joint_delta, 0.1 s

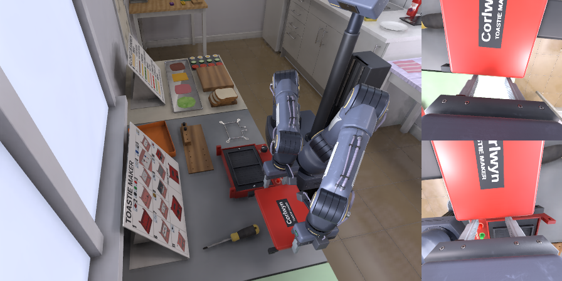R joints -63 71 6 42 -15 89 -21, 317 308 911, 0 -6 -100, 100 1 0, 61. L joints 18 11 -33 90 -7 66 -138, 313 546 909, 0 -1 -100, -100 -1 0, 60. Torso joints 405. Base. Camera 662 840 1691, -14 -71 -69, -98 20 -1

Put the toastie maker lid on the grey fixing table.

R494521502470504496508499 L511511502500517505483499 B500500500
